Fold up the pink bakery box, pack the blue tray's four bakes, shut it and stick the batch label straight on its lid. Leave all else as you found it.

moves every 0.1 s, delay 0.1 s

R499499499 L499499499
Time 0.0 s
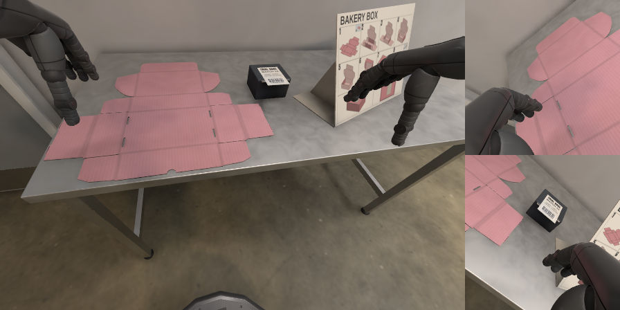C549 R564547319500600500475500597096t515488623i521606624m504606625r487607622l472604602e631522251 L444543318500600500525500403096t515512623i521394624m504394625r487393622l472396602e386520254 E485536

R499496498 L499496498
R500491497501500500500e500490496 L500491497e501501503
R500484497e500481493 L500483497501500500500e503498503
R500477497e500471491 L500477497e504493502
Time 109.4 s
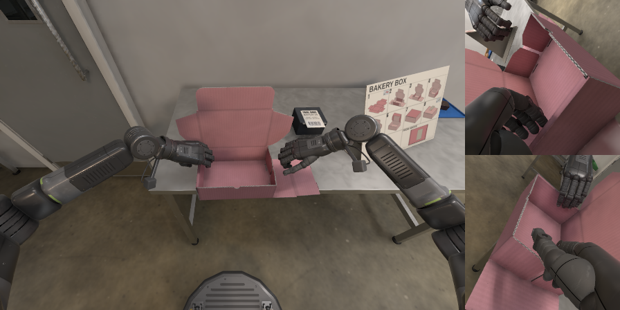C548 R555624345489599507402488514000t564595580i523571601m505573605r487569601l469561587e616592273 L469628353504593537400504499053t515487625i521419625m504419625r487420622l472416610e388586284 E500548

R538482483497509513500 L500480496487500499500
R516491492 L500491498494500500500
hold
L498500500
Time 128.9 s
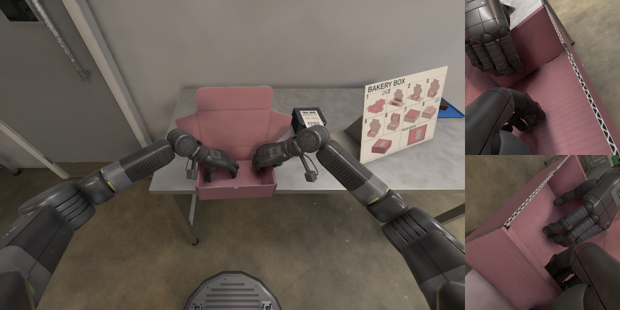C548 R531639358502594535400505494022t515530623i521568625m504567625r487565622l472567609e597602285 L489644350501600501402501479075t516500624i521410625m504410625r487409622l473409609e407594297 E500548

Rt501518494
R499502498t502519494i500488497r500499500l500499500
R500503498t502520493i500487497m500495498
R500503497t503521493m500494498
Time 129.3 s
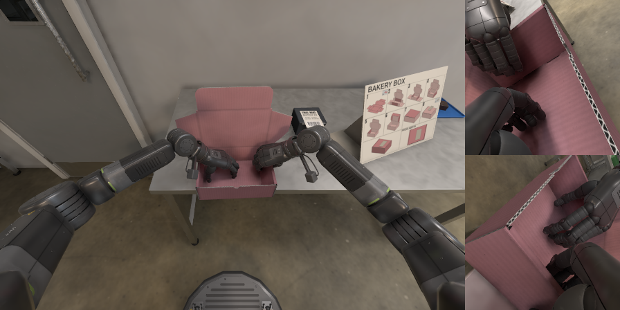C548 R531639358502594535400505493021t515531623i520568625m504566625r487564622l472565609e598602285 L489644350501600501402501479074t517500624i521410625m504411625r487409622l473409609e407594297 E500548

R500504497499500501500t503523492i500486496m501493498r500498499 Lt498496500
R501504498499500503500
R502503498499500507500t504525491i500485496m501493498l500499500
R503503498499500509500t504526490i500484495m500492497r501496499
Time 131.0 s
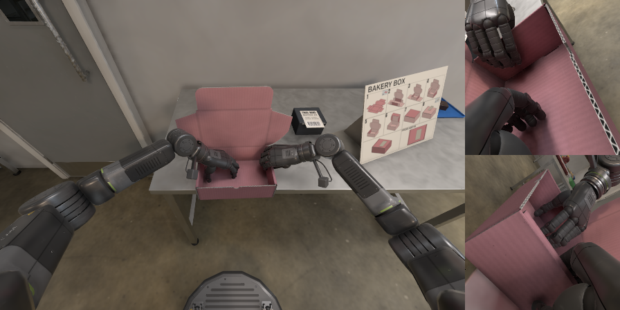C548 R533639358476591534403477493004t514540622i520558624m505559624r488561622l472564609e600606278 L489644350501600501402501479075t516500624i521410625m504411625r487409622l473409609e407594297 E500548

R497505498515503491500t506508498i501496499m500497499r500495498l500497500
R498506499516503492500t505506498i500498499m500498499
R499507500515503495500t504504499i500499500
R499508501515502498500t503503499i499500500m500499499r501497499
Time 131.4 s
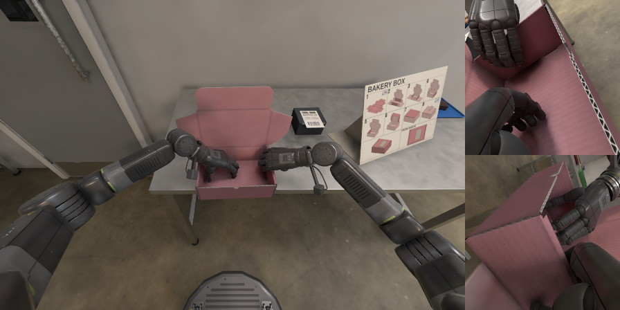C548 R533640358486586550401488493005t516539623i521559624m505559624r487560621l472562609e603607274 L489644350501600501402501479075t516500624i521410625m504410625r487409622l473409609e407594297 E500548

R499508501512501500500t501502499
R500508502509501500500i500501500m499500500r500498499
R501511501t499504499i500499500r500499500
R501513501504500500500 L497512499
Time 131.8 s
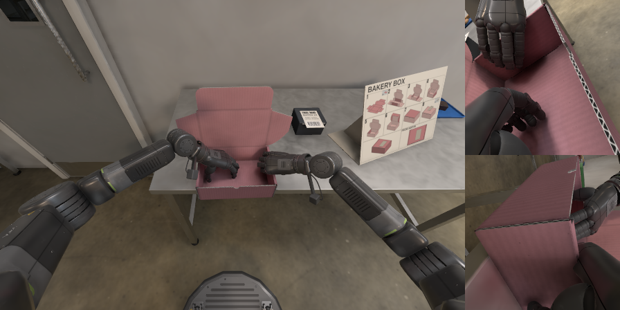C548 R533640359489577563401491494008t518537623i521559624m504559624r488559621l472561609e604609269 L489644350501600501402501479075t516499624i521410625m504410625r487409622l473409609e407594297 E500548

Rt498505499
Rr500499500
hold
Rm501499501
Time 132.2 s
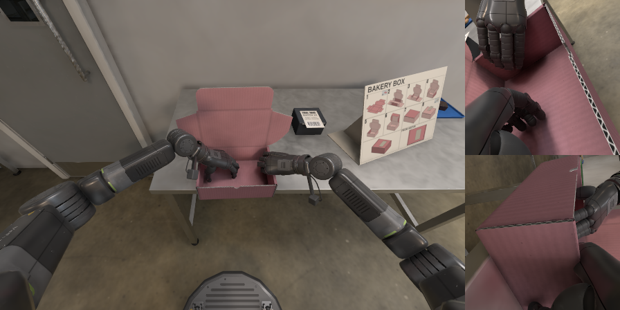C548 R533641359489577563401490494007t517537623i520558624m504559625r487560622l472561609e604609269 L489644351501600501402501479075t516499624i521410625m504410625r487409622l473409609e407594297 E500548

hold
R500510501t500502499m500499500r500499500
R500508501t500499500m499500499r500501500
R500505500i500501500m499502499l500501500
R499503500t500498500i500502500r500502500l500502500
R499500500502499499500t500498500i500503500m500503500r500503500l500503500
R499496500500500499500t500497500i500504500m500504500r500504500l500504500
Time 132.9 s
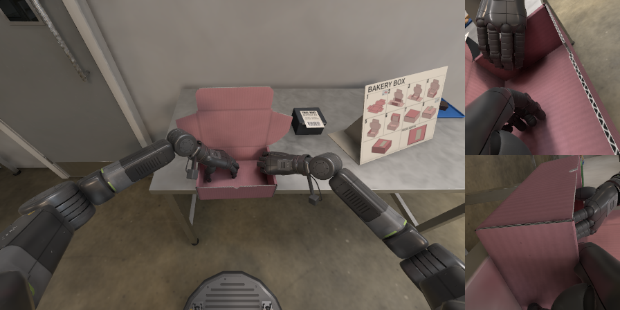C548 R533640359489576564401491494011t517534623i520560624m503561624r487561622l472563609e603609268 L489644350501600501402501479075t516500624i521410625m504410625r487409622l473409609e407594297 E500548

R499488500495500498500t499489501i500510501m500510501r500510500l500511500
R499478500488501497500t499488501i500512501m500511501r500508500l500508501
R499467498479500497500t499493501i500506501m501506501l500506500
R500460495471500497500t499496500i500504500m501503500r500503500l500502500
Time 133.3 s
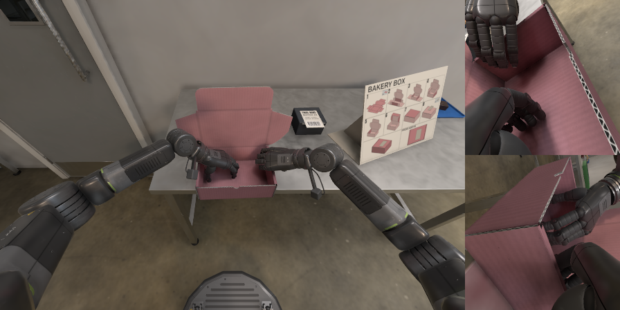C548 R533635358492583555400493495032t516524624i520571625m503571625r487570622l472572610e603607272 L489644350501600501402501479075t516500624i521410625m504410625r487409622l473409609e407594297 E500548

R509457496470500501500t500496500i500504500m500503500r500505500l500505500
R522459499473503507500t500490500i500510500m500509500r500510500l500509500
R543468505479507516500t500485500i500514500m500514500r500514500l500514500
R561478511485512523500t500483500i500517500m500517500r500516500l500516498
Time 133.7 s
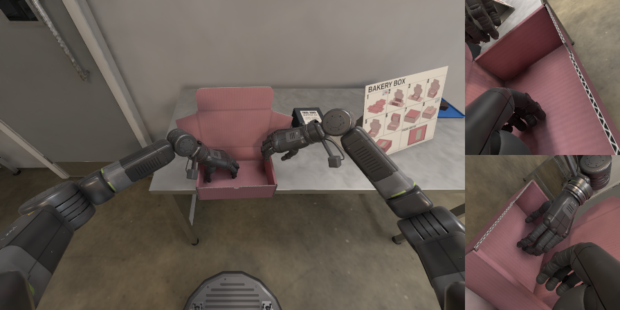C548 R541618355485597519401484502051t515515624i521580625m504580625r487581622l472582610e605597284 L490644350501600501402501479075t517500624i521410625m504410625r487409622l473409609e407594297 E500548

R573487516491515528500t500482500i500517500m500518500r500517500l500515496
R577489517493517529500t500482499i500516500m500518500r500515499l500514494
R558493513495514522500t500484498i500511499m500515500r500513500l500512494
R530496508i500508499r500509500
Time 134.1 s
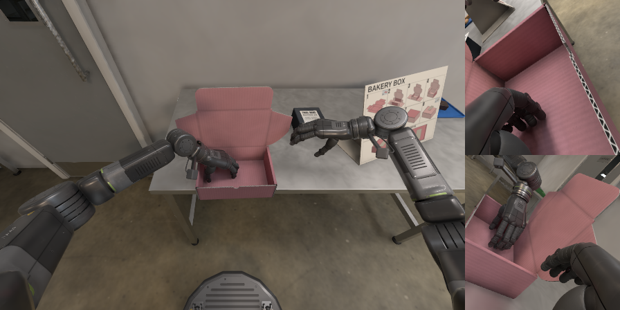C548 R567613361454588515416452524094t515493624i521601625m504603625r487600622l472601604e610596276 L489644350501600501402501479075t516500624i521410625m504411624r487409622l473409609e406594297 E500548

R506500503500502503500t500495499r500506500
hold
hold
Rr500501500
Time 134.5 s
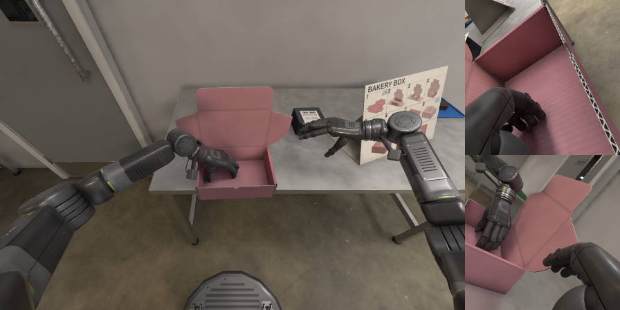C548 R568613361452586516418449526096t515487623i521606624m504606625r487607622l472605602e610597276 L489644350501600501402501479075t516500624i521410625m504411625r487409622l473409609e407594297 E500548

Ri501500500
Rr500490501l500498502
Ri502500500m501500500r501457494l502477507
Ri502500500m502500500r502440471l506446498
Rm502500500r502448447l507438470
Rr502476453l504460452
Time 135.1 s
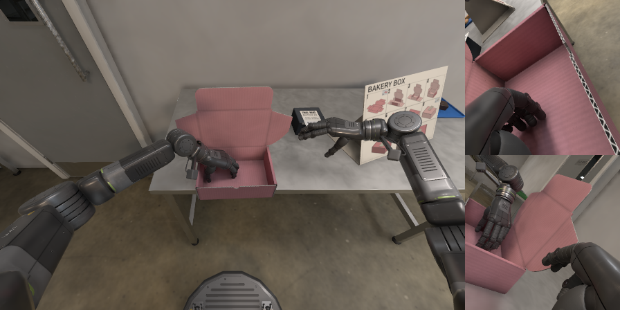C548 R569613361452586516418449526096t515487623i523605624m505606625r488553605l475564607e610597276 L489644350501600501402501479075t516500624i521410625m504410625r487409622l473409609e407594297 E500548

Rr501495473
Rr500500492l500500485
Rl501500498
Rr500500499l501500498
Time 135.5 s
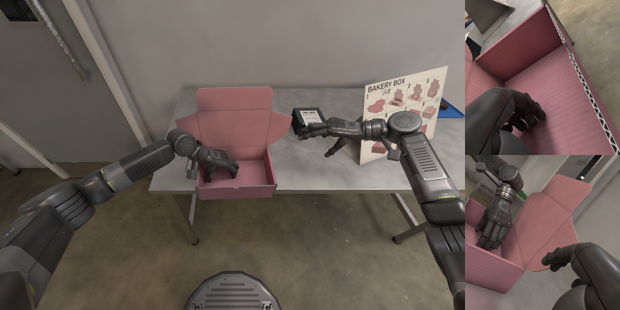C548 R569613361452586516418449526096t515488623i523605624m506606625r490540567l479538561e610597276 L489644350501600501402501479075t516500624i521410625m504410625r487409622l473409609e407594297 E500548

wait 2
R498500521
R498500541l500501499
R494499549499500500500
R489499540
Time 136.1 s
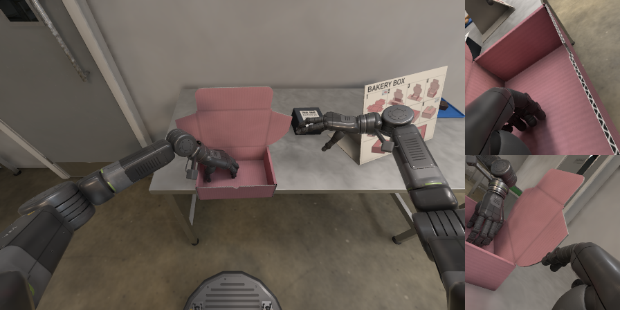C548 R568613371452586516418449526096t515488623i523605624m506606625r490540566l479539560e606595283 L489644350501600501402501479075t516500624i521410625m504410625r487409622l473409609e406594297 E500548

R482499523
R477499509
R478500496
R482500486e508511484
